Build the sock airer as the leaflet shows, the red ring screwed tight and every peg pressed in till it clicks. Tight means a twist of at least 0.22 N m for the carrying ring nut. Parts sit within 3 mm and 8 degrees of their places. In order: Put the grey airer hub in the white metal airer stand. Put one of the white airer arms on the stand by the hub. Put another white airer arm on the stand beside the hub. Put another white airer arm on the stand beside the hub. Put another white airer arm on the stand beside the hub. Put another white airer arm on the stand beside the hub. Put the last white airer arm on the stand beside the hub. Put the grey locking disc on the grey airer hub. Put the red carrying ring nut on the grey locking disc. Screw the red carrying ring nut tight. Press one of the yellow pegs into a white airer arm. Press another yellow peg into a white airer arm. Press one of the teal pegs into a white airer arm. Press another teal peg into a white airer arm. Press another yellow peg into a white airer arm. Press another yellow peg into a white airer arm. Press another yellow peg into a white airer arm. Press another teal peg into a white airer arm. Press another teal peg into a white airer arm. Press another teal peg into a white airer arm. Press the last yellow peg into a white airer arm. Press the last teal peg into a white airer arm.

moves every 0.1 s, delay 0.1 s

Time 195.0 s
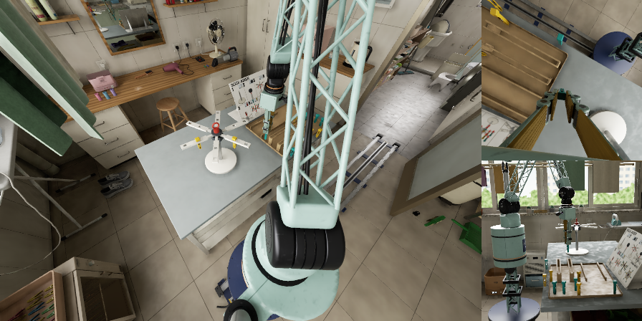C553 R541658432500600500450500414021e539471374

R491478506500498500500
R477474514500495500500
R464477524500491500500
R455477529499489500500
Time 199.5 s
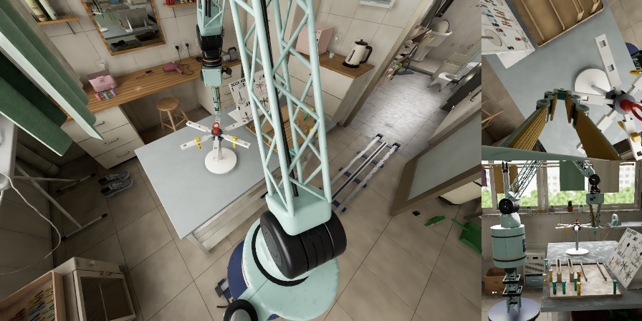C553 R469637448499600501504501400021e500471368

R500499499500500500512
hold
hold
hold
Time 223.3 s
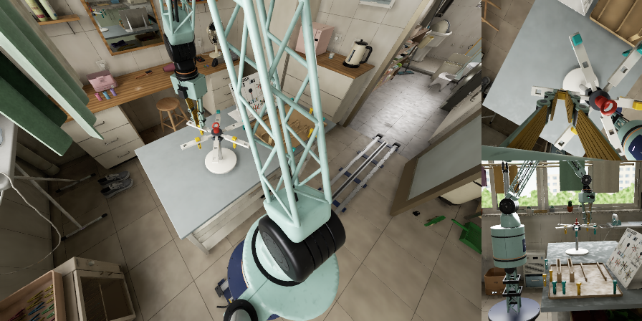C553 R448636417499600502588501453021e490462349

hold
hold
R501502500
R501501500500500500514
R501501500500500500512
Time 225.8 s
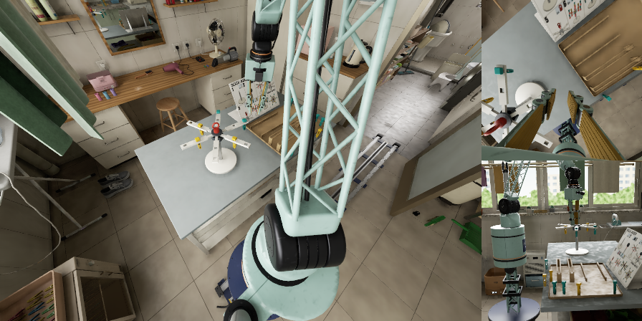C553 R520625434497600500600503492034e531457352

R562512514500491497500
R561514514501491497500
R560515514501490497500
R560517514501490497500
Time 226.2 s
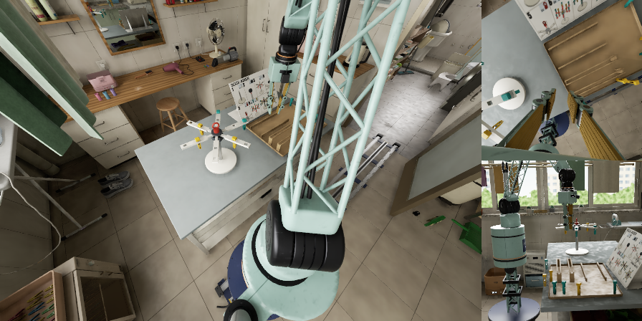C553 R551631441497600500600503509034e545461360

R560520513501490497500
R560521513501490497500
R559523514501491497500
R558525513501491497500
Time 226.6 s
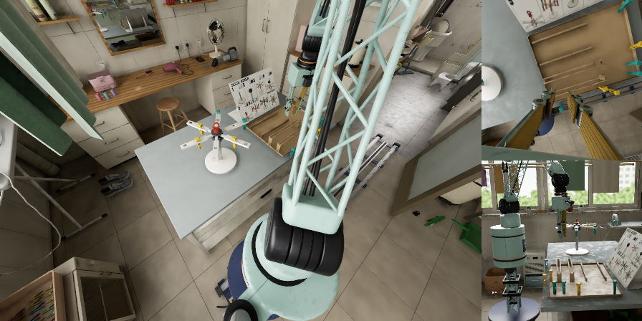C553 R574638446497600499597503523034e560469369

R557525513501490497500
R557525513501490497500
R558526514501491497500
R557526514502491497500
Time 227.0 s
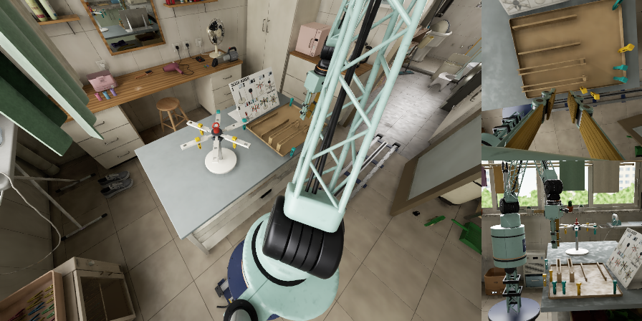C553 R603649453498600499592502539034e575480378

R557525513502490497500
R555525512502491498500
R546528511501493498500
R534529508501494497500
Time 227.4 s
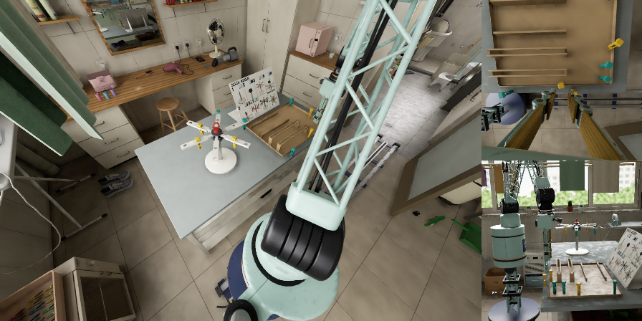C553 R625659458498600499586502550034e591493384

R518526505
R506519502
R501511501
hold
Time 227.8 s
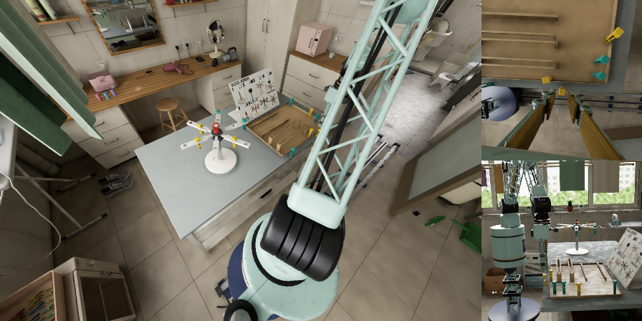C553 R637671461499600499583501556034e598502389

hold
hold
hold
hold
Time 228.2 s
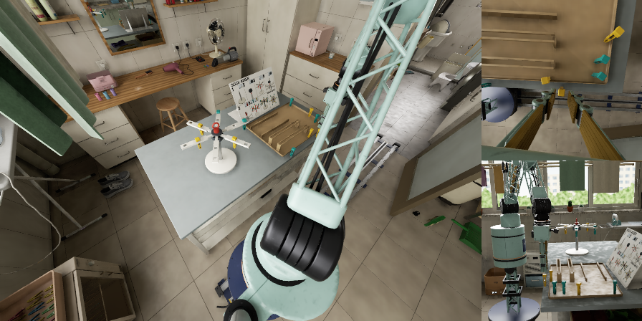C553 R637672461501600500583500556034e598502389

R499509500501499500500
R499517500501499501500
R500520500
R500516500
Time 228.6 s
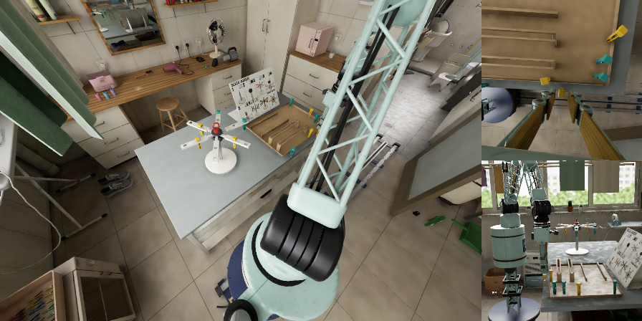C553 R637676461500600500582500557034e599504391

R500508500
hold
hold
R500500500500500500466
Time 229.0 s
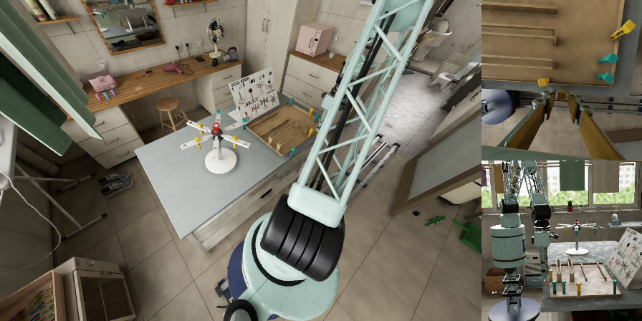C553 R637680461500600500582500557034e600507392

hold
hold
hold
hold
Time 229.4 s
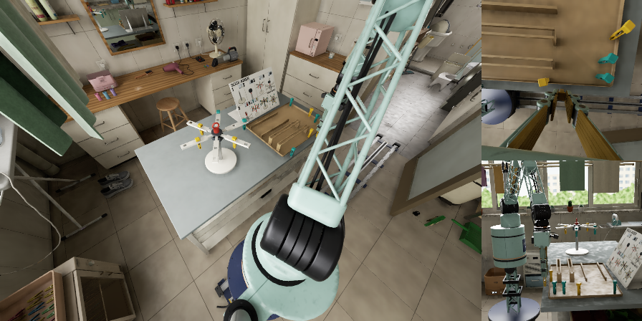C553 R637680461500600500582500557019e600507392

hold
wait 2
R500487500
R500472500
R499459499
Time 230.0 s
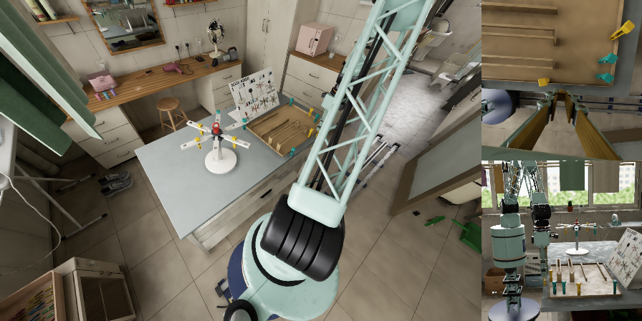C553 R637678461500600501582500557019e599505391

R500457500
R500465500
R500477500
R500490501
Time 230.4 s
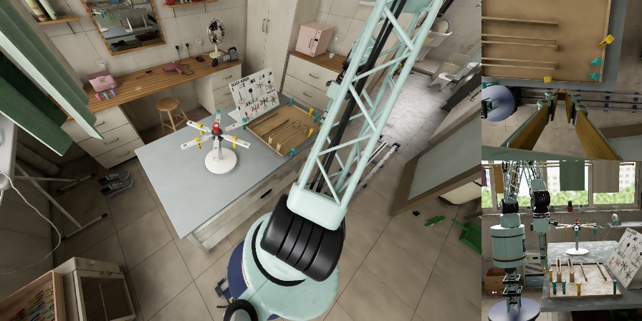C553 R637661461500600501582499557019e596495385

hold
hold
hold
R490494495500501500500
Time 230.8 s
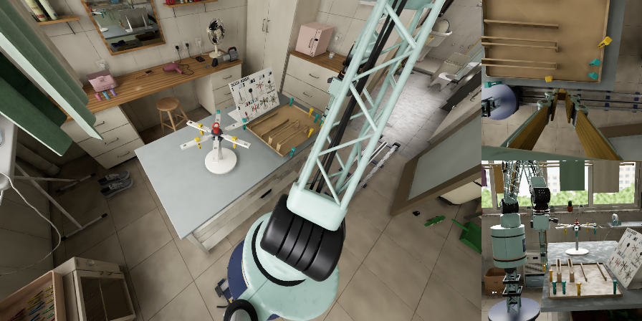C553 R637658461500600500582500557019e595494384

R479487489500502500500
R466478483500503499500
R456473479499504500500
R450470477499505501500
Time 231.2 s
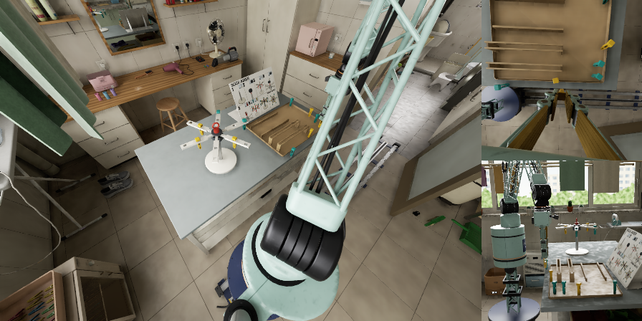C553 R628653456501600502584499554019e589486379

R449469476498505502500
R450469475498505502500
R449470475497505502500
R449470476497505503500
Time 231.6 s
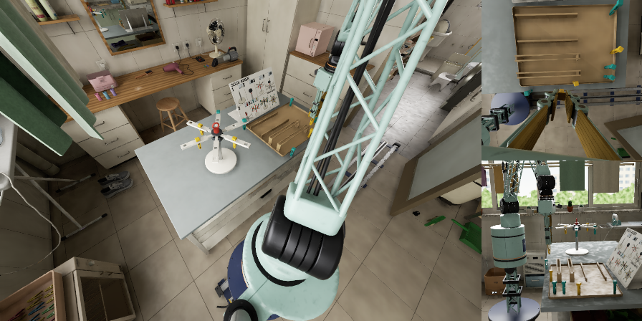C553 R609641447502600503587497548019e574471367

R450470477498505503500
R449471475498505503500
R448472475498505502500
R447475475498505502500
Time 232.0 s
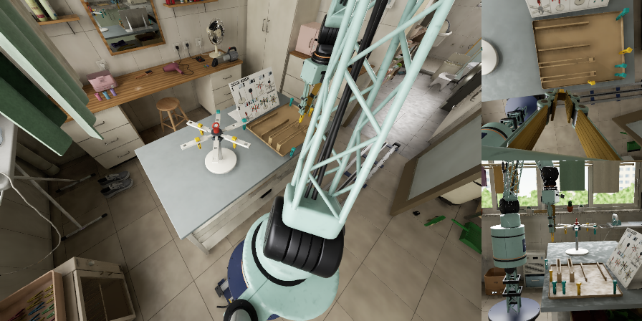C553 R584626434501600502591498540019e559458352

R446478474498505503500
R445481474498505503500
R444483474498505503500
R444485473498505503500
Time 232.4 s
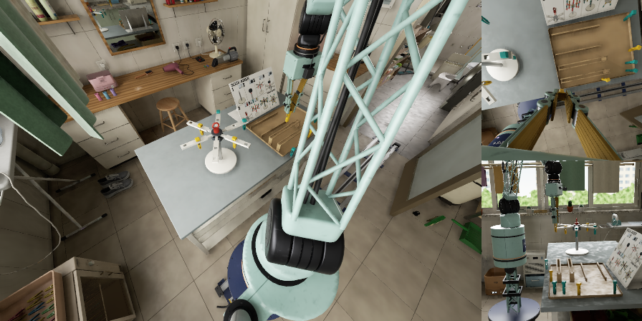C553 R560616423502600503594498533019e546449337

R443487473498505503500
R442491473498505503500
R442494472498505503500
R442496472498505503500
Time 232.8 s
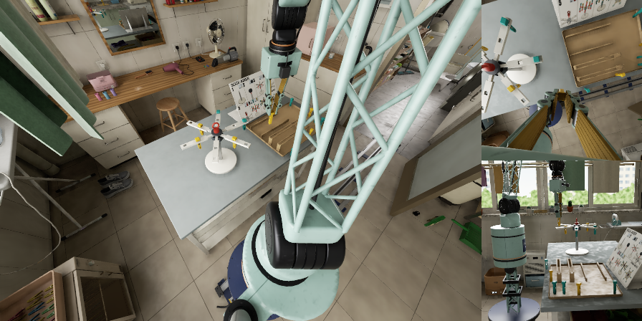C553 R535611410502600502597498525019e535444324

R442498472498505503500
R442500473498505504500
R442501473498504504500
R443502473498504504500
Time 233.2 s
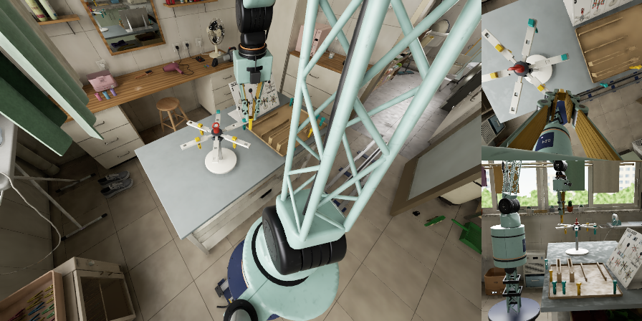C553 R513610399503600502598497518019e527442314

R444502474498505504500
R447502475498505504500
R450503476498504504500
R461508481498503503500
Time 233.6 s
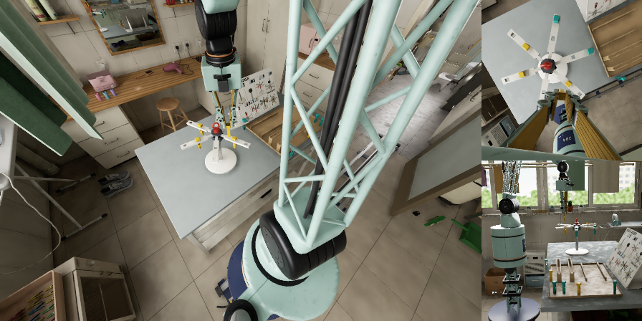C553 R486610386502600503600498510019e520441310

R473514487498502503500
R486517494
R495516498
R498510500
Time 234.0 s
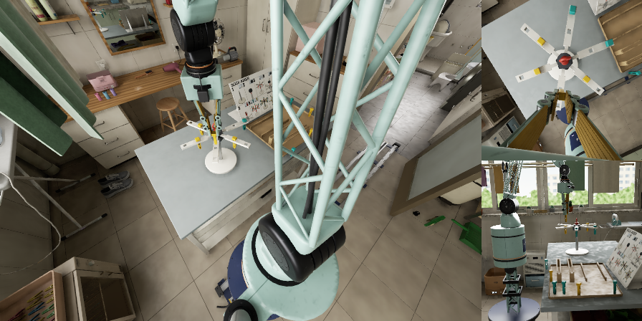C553 R473616380501600502600499506019e514443312

R499504501
hold
hold
hold
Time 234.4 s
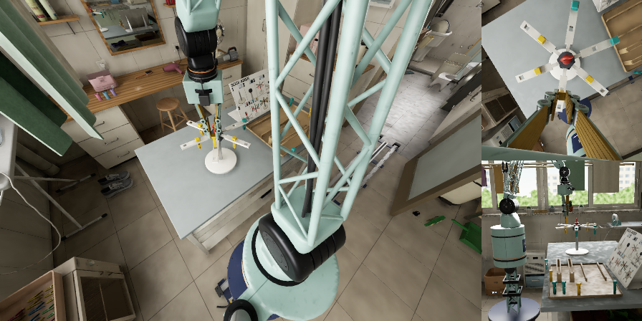C553 R473618380499600501600501506019e513443314

R500504500
R500508500
R500509500500501500500
R500507500
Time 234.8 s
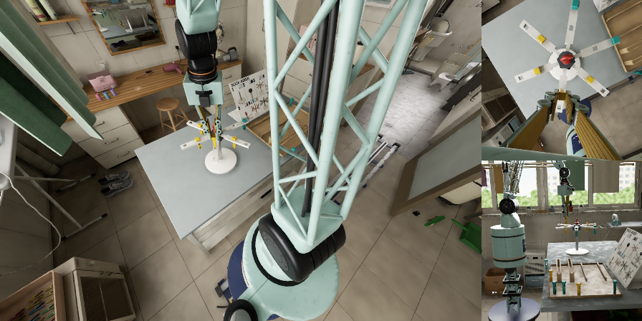C553 R473620379499600501600501506019e512444315

R500504500
hold
hold
R500500500
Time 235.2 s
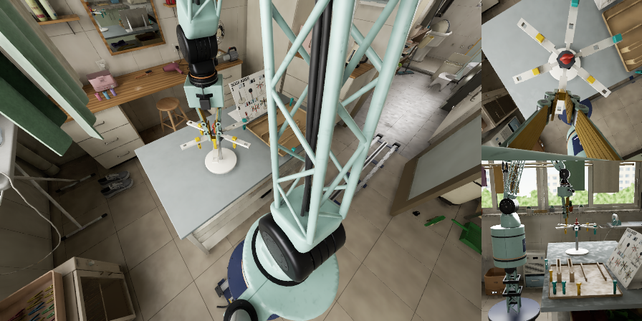C553 R473622379499600501600501505019e511444317

R500502500
R500510500
R500519500
R500523501
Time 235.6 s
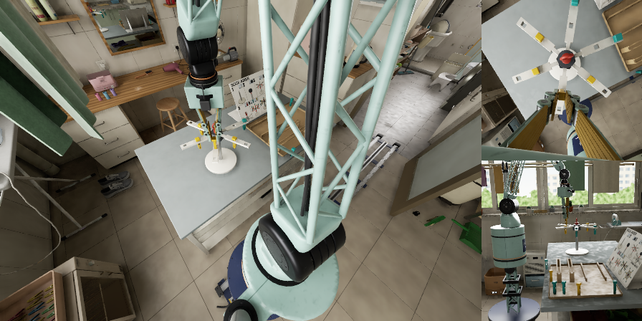C553 R473623380499600501600501505019e510445319

R500522500
R500516500500501500500
R499511500
R499509500500501500500
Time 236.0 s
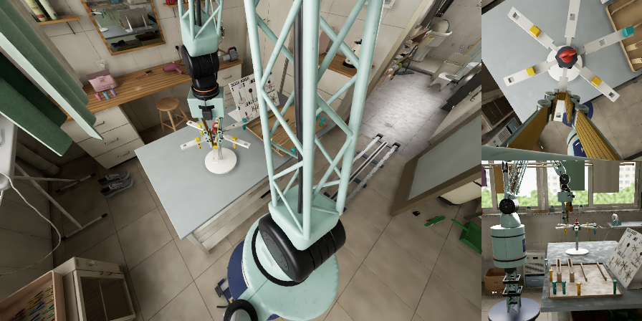C553 R473633379500600500600500505019e505448326

R499509500
hold
R499503500
hold
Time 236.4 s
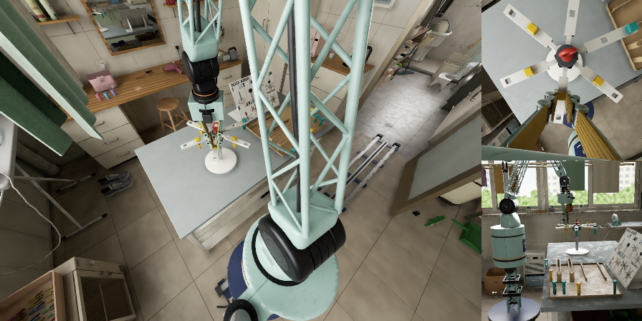C553 R472636380500600501600500504019e503449328

hold
R500502500
R500500500499500501514
R500500500500500501512
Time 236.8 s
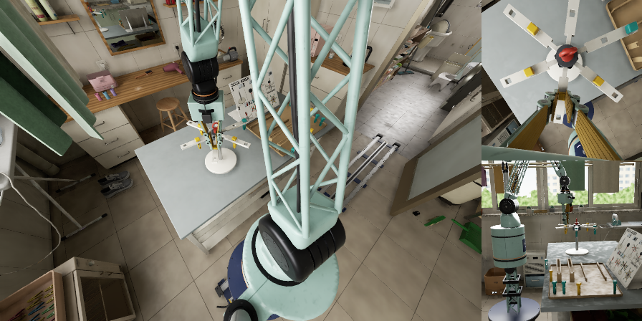C553 R472636379500600501600500504019e504449328

hold
R499501500500500500500
hold
hold
